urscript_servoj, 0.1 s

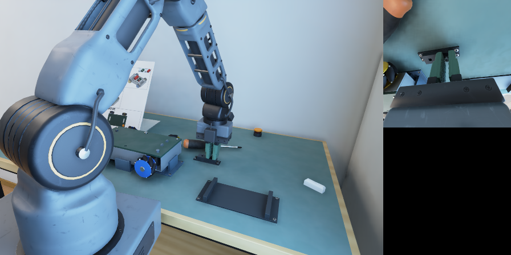R joints 22 33 110 0 37 -15, 463 -159 31, 1 0 -100, -13 -99 0, 10. Torso joints 516. Base. Camera -190 -256 362, 91 23 -35, 26 -97 3
servoj([0.3782, 0.5687, 1.9178, 0.0075, 0.6506, -0.2544])
rq_move(229)
set_torso([0.516])
set_base([0.000, 0.000, 0.0000])

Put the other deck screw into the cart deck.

rq_move(255)
set_base([0.000, 0.000, 0.0002])
